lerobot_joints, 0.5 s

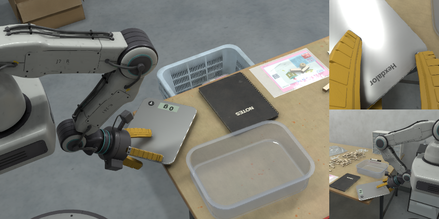R joints 5 102 129 -101 150, 383 -28 10, 76 -7 -65, 25 -89 38, 79. Torso joints 590. Camera 132 -848 1054, 24 65 -72, 90 -42 -8
{"j1.pos": 5.0, "j2.pos": 102.4, "j3.pos": 129.0, "j4.pos": -101.0, "j5.pos": 150.1, "grip.pos": 79, "t1.pos": 590.5}

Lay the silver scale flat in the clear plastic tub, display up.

{"j1.pos": 4.3, "j2.pos": 108.3, "j3.pos": 124.1, "j4.pos": -111.5, "j5.pos": 149.3, "grip.pos": 43, "t1.pos": 590.5}
